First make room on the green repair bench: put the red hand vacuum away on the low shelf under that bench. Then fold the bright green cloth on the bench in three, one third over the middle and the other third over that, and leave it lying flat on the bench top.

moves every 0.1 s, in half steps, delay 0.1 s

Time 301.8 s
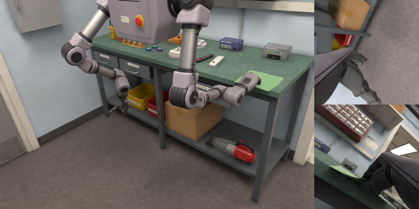C530 R614644538558554561538416539000t515535624i521549625m505548625r489547622l472549610e518610454 L424694569432574496448449431096t515512623i526395624m505394625r484394622l460398603e394585531

R508490506480492520500
R508488509478492523500
R510488508476494524500
R508490506473500524500t501509497i499494498
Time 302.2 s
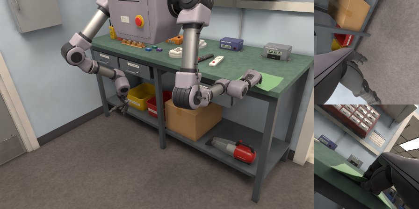C530 R615643539547568556545427551000t515536624i521549625m505548625r489547622l472549610e521609450 L424694569432574496448449431096t515512623i526395624m505394625r484394622l460398603e394585531

R507490507473504524500t501511497i499493498m500499499
R507490507473506524500t501512496m500498499
R508492509472508523500t501513496i499492497
R508492509473508521500
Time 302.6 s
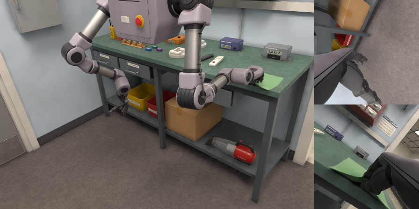C530 R616641540535585541557447562000t515536624i521549625m505548625r489547622l472549610e526610452 L424694570432574497448449431096t515512623i526395624m505394625r484394622l460398603e394585531

R507494510473504521500
R508494509475502523500
R510494508475500523500
R509494510475500526500
